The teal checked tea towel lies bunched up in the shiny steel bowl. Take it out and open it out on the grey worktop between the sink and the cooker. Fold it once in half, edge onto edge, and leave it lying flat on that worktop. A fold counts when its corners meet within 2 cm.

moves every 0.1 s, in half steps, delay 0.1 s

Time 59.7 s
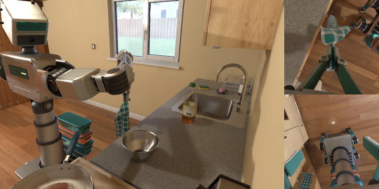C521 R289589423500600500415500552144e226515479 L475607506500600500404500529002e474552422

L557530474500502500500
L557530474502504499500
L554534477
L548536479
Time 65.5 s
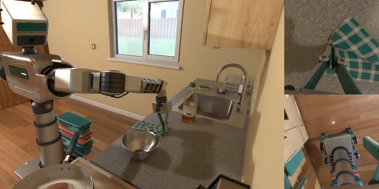C521 R289589423500600500415500552144e226515479 L535640473515598491416518551002e471552418

hold
hold
hold
hold
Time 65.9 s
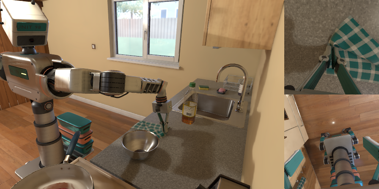C521 R289589423500600500415500552144e226515479 L534640473515598491416518551002e471552418

hold
hold
hold
hold
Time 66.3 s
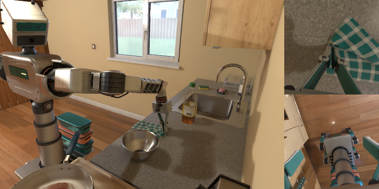C521 R289589423500600500415500552144e226515479 L534640473515598491416518551002e471552418

hold
hold
hold
hold
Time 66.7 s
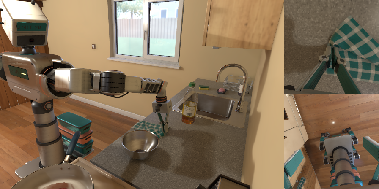C521 R289589423500600500415500552144e226515479 L534640473515598491416518551002e471552418

hold
hold
hold
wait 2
L532500494495500491500
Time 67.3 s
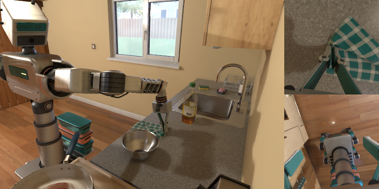C521 R289589423500600500415500552144e226515479 L534640473515598491416518551002e471552418

L565500486488500481500
L586502480485500474500
L592502478482500471500
L592502472482500471500
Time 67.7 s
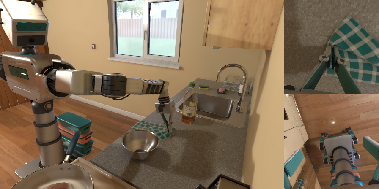C521 R289589423500600500415500552144e226515479 L543640471523596486418527550002e473556420

L594502465484500469500
L595502456483500472500
L592502451485500474500
L591502449485498474500
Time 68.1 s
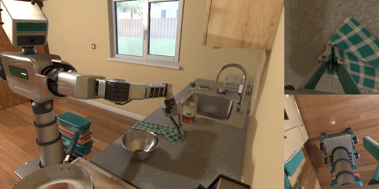C521 R289589423500600500415500552144e226515479 L559640465538590476424545547002e476563424

L591502446485498474500
L591502446485498474500
L591502446486500475500
L591502446486500475500
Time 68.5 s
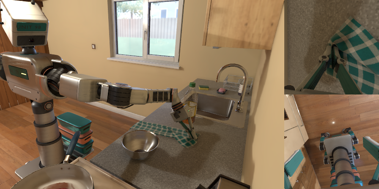C521 R289589423500600500415500552144e226515479 L575641456550581469431559542002e477569427

L593502448486500475500
L593502448485498474500
L588502449485498474500
L572502458487498477500
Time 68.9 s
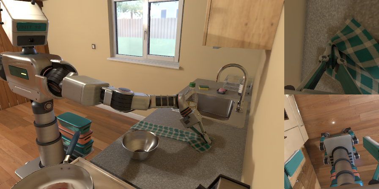C521 R289589423500600500415500552144e226515479 L591641447560571463440571537002e479577433

L554502468490500482500e509518540
L543502476492500485500e512500538
L538502480494498490500e516490542
L535498480495498491500e513488539
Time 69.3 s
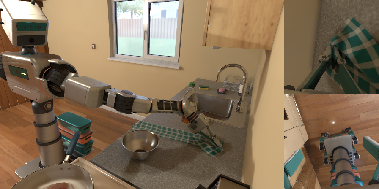C521 R289589423500600500415500552144e226515479 L602642441567561458448579532002e481581441

L525496486496500493500e507492529
hold
hold
hold
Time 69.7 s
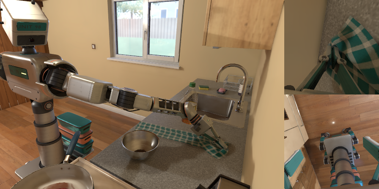C521 R289589423500600500415500552144e226515479 L607642438570557457451582530002e482580446

hold
L502498499500500500510
L500496500
L500494500
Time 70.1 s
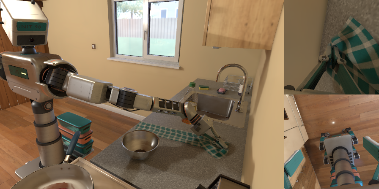C521 R289589423500600500415500552144e226515479 L607642438570557457451582530003e482580446

L498492501500500500504
L494488502
L488480508
L481472512
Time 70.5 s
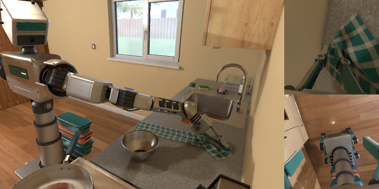C521 R289589423500600500415500552144e226515479 L606640438570557457451582530016e482579445

L475464517501500502507
L464456523510506502500
L453446531521514503505
L437436540534522505500
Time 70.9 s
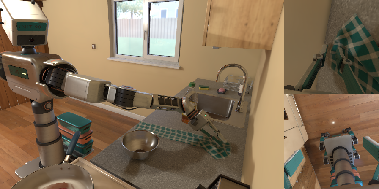C521 R289589423500600500415500552144e226515479 L602634441570558457451582531023e481574438

L424432550543530507503
L418442556548534509500
L420458557546538507500
L430476548542542506500
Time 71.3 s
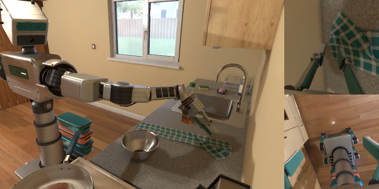C521 R289589423500600500415500552144e226515479 L590623449562569462456570556032e478567430

L443490542541546504500
L451498535540550503500
L452504537538550501503
L452506537537550502500
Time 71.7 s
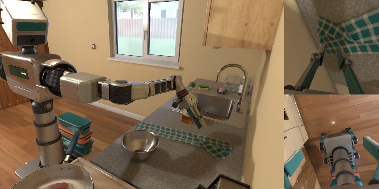C521 R289589423500600500415500552144e226515479 L579620457551579466473552581031e478565428

L451508538537550502503
L449510539537550502500
L448512541537550502500
L448512538535550501500
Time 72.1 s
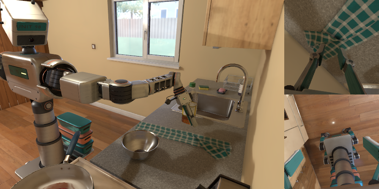C521 R289589423500600500415500552144e226515479 L570621463541586471500532595035e478565429

L449512539537550500500
L449512539537550500503
L451512538535546501500
L464508526525532502500
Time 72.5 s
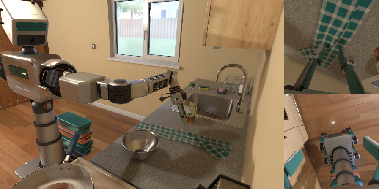C521 R289589423500600500415500552144e226515479 L561623470534592480530510595038e477564426

L482504513
hold
hold
hold
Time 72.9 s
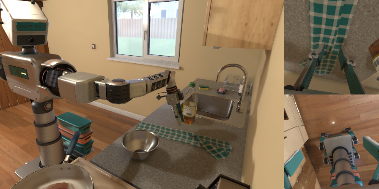C521 R289589423500600500415500552144e226515479 L557624473531594485543500590038e476563424

L516530491501504502500
L531558481501506504500
L541578474502508506500
L540576476502508506500
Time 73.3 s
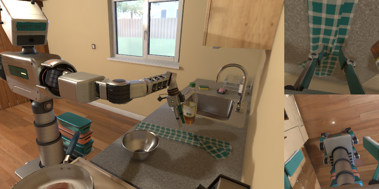C521 R289589423500600500415500552144e226515479 L559629472530594485544500590038e477564426

L526562485
L513544491
L506526498
L502512499
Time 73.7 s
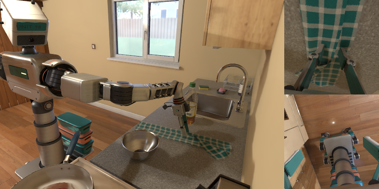C521 R289589423500600500415500552144e226515479 L564640469526595485548501588038e479568431

hold
L500500500502500499490
L500500500502500499490
L500500500500500500490
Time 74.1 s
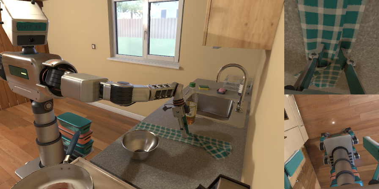C521 R289589423500600500415500552144e226515479 L564642469527595485548500588037e479568430

L500500500500500500472
hold
hold
hold
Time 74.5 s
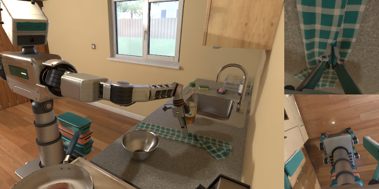C521 R289589423500600500415500552144e226515479 L565642469527595486548500588000e479568430

hold
L497480497
L496460493
L492446488
L490444485
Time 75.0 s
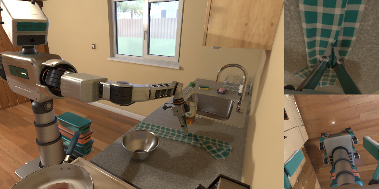C521 R289589423500600500415500552144e226515479 L564639469527595486548500588000e478567429

L487438479
L486432472
L481428466
L478430460
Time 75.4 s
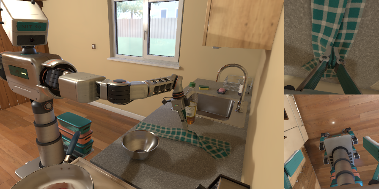C521 R289589423500600500415500552144e226515479 L562628465527595486547500588000e476564425

L473440454
L469452447
L464476438
L462498432
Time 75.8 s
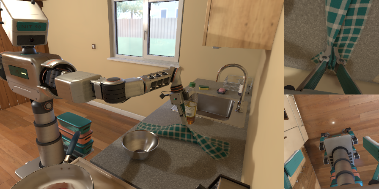C521 R289589423500600500415500552144e226515479 L558617458528595486547499588000e472560417

L462522432
L464536438
L471546446
L475548453
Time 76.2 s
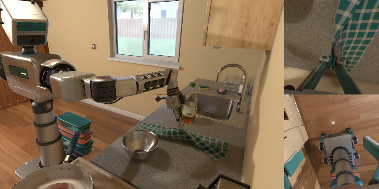C521 R289589423500600500415500552144e226515479 L551619446528595486548500588000e464555407

L480550462
L484550469
L487552477
L488552481
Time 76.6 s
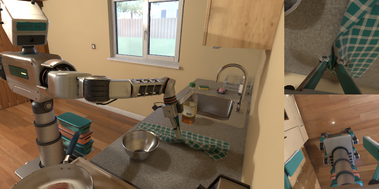C521 R289589423500600500415500552144e226515479 L547628439527595485548500588000e459554403

L488552481
L490550482
L494534487
L496518493
